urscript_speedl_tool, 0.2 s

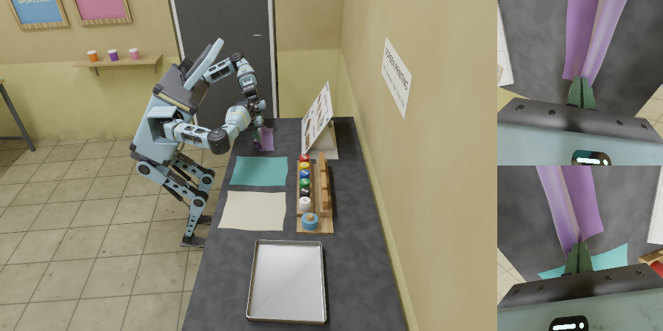R -35 1037 1714, 27 96 -3, 96 -27 -12, 2. L -10 1037 1908, 26 97 -4, -96 26 12, 2. Base. Camera 1112, -5 58 81, 100 9 0

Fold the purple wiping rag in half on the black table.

speedl(in_tool([0.002, -0.073, 0.038, -0.09, -0.01, -0.01]), a=5) # right
rq_move(246) # right
speedl(in_tool([0.004, 0.077, 0.036, 0.12, -0.02, 0.02]), a=5) # left
rq_move(254) # left
set_base([0.000, 0.000, 0.00])
